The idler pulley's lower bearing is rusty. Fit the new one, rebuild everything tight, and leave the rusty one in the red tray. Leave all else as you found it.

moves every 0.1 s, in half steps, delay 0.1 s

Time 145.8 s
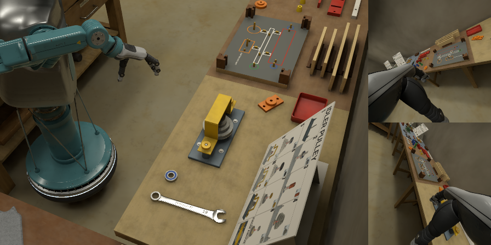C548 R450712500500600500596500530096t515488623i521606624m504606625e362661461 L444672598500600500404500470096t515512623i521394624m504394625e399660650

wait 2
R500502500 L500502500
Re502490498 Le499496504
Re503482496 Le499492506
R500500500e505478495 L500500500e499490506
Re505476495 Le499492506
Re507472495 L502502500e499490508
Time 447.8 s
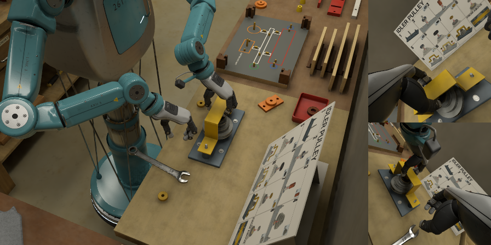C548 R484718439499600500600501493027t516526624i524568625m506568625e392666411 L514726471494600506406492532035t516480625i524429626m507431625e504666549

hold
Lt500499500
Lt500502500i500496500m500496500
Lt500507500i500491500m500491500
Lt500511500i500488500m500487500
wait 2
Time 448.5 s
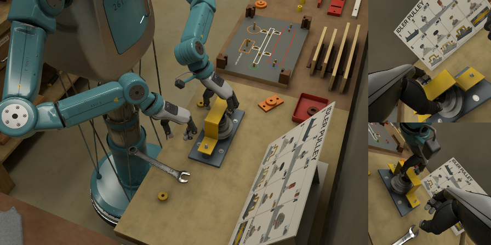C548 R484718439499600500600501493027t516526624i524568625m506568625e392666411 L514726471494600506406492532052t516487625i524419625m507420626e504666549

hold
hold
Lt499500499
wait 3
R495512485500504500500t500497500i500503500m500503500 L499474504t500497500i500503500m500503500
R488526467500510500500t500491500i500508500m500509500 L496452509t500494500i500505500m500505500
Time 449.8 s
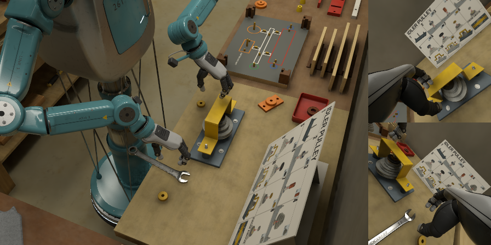C548 R477729424500600500597500475044t515517624i524576625m506577625e385663411 L509716484496600504406495535046t515484624i524422625m507422625e510665559

R470544440500522500500 L470568578496506497500t500494500i499504500m500504500e495532574
R476534451498518500500 L472586564496504497500t500500501i500501500m500501500e485534560
R482526466498512500500 L477590551496504497500t500501500m500499500
R491512484500506500500 L483572538498504498500
R497504495 L489550526i500499500
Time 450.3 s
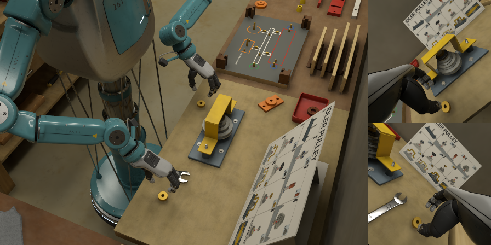C548 R470739411500600500592500460045t515517624i524576625m506577625e381663412 L502735502499600500408499539043t515482625i524424625m507424625e509673577

L496526513500502500500
hold
L500500500
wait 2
R502518500500502502500 L500516502
R502538498 L499534504
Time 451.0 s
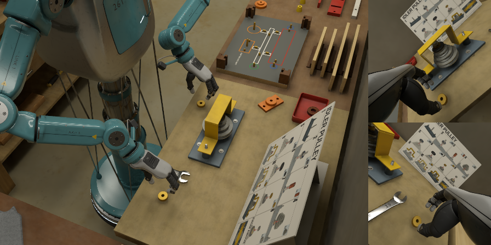C548 R470739411500600500592500460045t515517624i524576625m506577625e380663412 L501739504499600500408499540044t515483624i524424625m507423625e507676581

R502552498 L499548504e488512500
R500554498 L502550502e489512496
R500546498 L500542500e489510496
R500532500 L498530498498500500500e491510496
R500516502 L500516498
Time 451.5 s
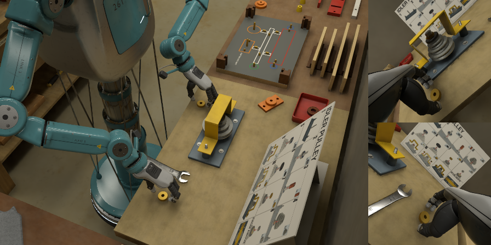C548 R471751410499600500591501459045t515517624i524576625m506577625e383670417 L501750505499600501408499540044t515483624i524424625m507423625e504679580

hold
hold
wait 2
Rt500506500i500495500m500496500 Lt500495500i500505500m500505500
hold
Ri500495500m500496500 Li500505500m500505500
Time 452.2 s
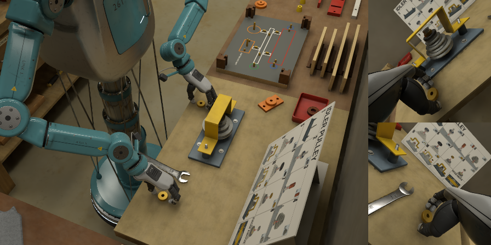C548 R470753410499600500591501459040t516520624i524574625m506575625e383672418 L501752505500600500408500540040t515481624i524426625m507426625e503680580

Rt500504500i500495500m500496500 Lt500496500i500505500m500505500
Rt500504500i500495500m500496500 Lt500496500i500505500m500505500
Rt499504500i500495500m500496500 Li500505500m500505500
Rt499504500i500495500m500496500 Lt500496500i500505500m500505500
Rt500505500i500495500m500496500 Lt500496500i500505500m500505500
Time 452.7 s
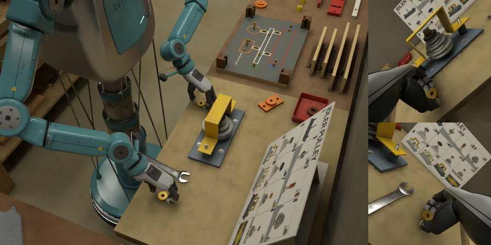C548 R470753410499600500591501459027t515526625i524566625m506569625e383672418 L501752505500600500408500540027t515475624i524434626m507433625e503679580

Rt500500499i500499500m500496500 Lt500500499i500501500m500501500
Rt500504499i499498500m500499500 Lt500495499i499502499m500502499
Rt501509498i499496499m500498499 Lt501489498i499504499m499504498
Rt501513497i499495498m500497498 Lt501486497i499506498m499506497
Ri499495498m500496498
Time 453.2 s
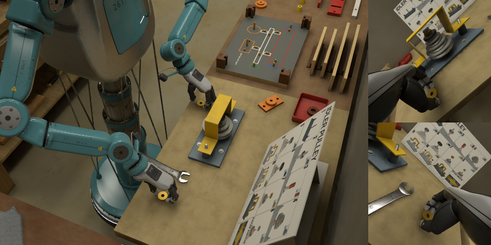C548 R470753410499600500591501459024t515527624i524564626m506567625e383672418 L501752505500600500408500540023t515474624i524436626m506435625e503679580

Rt501512497i499494498m500494498 Lt501487497i499507498m500508498
R500500500i499493498 Lt500491498i500505499m500506499
Rt501512497
Li499504499
Rt501513497
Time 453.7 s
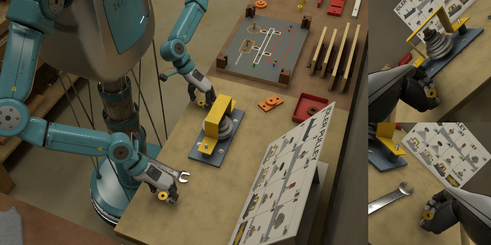C548 R470753410499600500591501459023t515528624i524564625m507567625e383672418 L501752505500600500408500540022t515473624i524437625m506435626e503679580

hold
hold
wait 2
R502484500 L500480498
R505468505500498500500 L503456496
R524460527500488500500 L518432491500490500500
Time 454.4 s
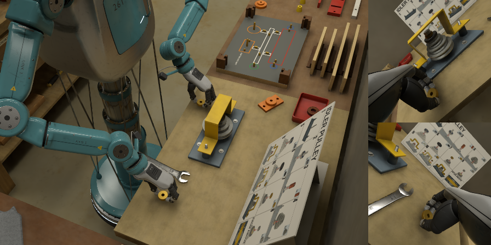C548 R471751410499600500591501459023t515528624i524564625m507567625e383671417 L501750504500600500408500540023t515473624i524436625m506435626e504679580

R546460549500478500500 L535420486502478500500e521474484
R560462564500472500500 L558426474502472500500e522472469
R565462569500470500500 L573444466500472498500t500489498i499505499m500507497e517474462
R566462573500470500500 L577470465500474498500t500488497e511482459
R566460573500470498500 L575488467500476500500t500487497i499506499m500508497
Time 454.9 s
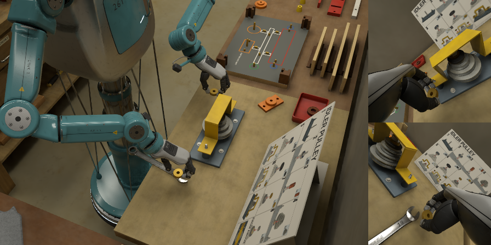C548 R484741425499600499598501480023t515528624i524564625m507567625e390671415 L515732499500600500402500521022t515474624i524437625m506435626e509673575

R566462573500470498500 L553504475500484500500i499506498
R567466569500470500500 L529510485500492500500
R560480562500474500500 L511508494
R550492552502478500500 L502504498
R533504532502486500500
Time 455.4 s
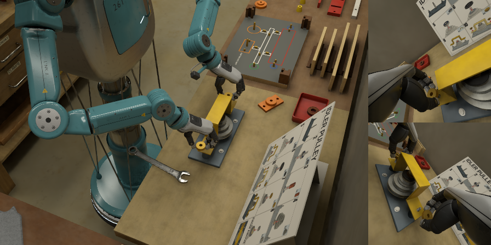C548 R501733443500600499600500506022t515528624i524564625m507567625e407676418 L525733494499600501401499511022t515474624i524437625m506435626e509672568

R517512517500494498500
hold
R500504502
hold
hold
hold
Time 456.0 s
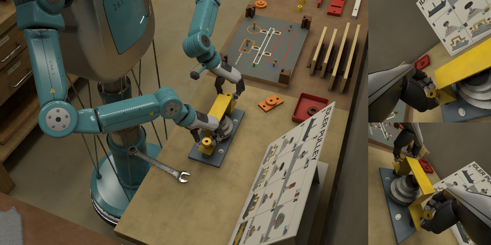C548 R504735446500600500599500510022t515528624i524564625m507567625e411678420 L525734494500600500401500511022t514474624i524437625m506435626e509672568

L500500500
Rm499493498 L502504498
L502508498500500498500
L500510498
L500512500
L502510500
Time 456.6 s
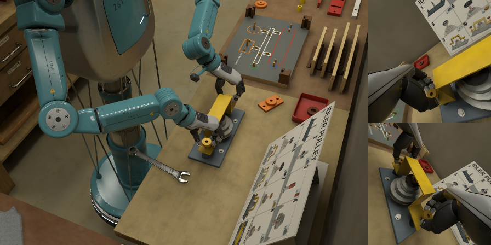C548 R504735446500600500599500510022t515528624i524564625m506567625e411678420 L525735494500600501401500511022t514474624i524437625m506435626e508672568

L502508500
L502504500
L500504500
hold
L500504502
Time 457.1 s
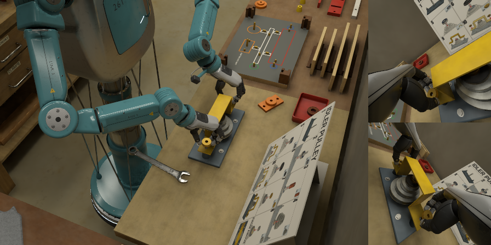C548 R504735446500600500599500510022t515528624i524564625m506567625e411678420 L525737494500600501401500511022t515474624i524437625m506435626e507673568

hold
L502502500
L502504500
hold
R502500500 L502504502
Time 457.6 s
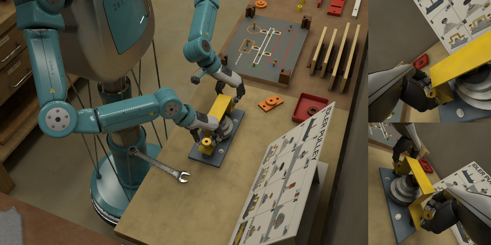C548 R504735446500600500599500510022t515528624i524564625m506567625e411678420 L525738494501600501401500511022t515474624i524437625m506436626e507673568

R500500500 L502500500
hold
hold
Rt500513496 Lt501486496i499504499m500507497
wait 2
R502502500
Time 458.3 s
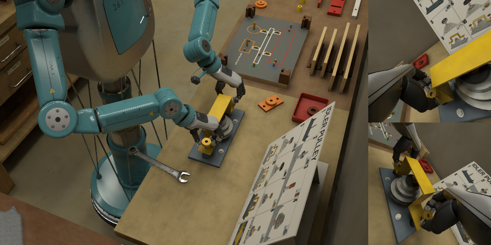C548 R504735446500600500599500510022t515529624i524564625m506567625e411678420 L525738494500600501401500511022t515474624i523437625m506436625e507673568

R504504503500500502500
R504506503
R502510502500500502500
R500512500
R498510500
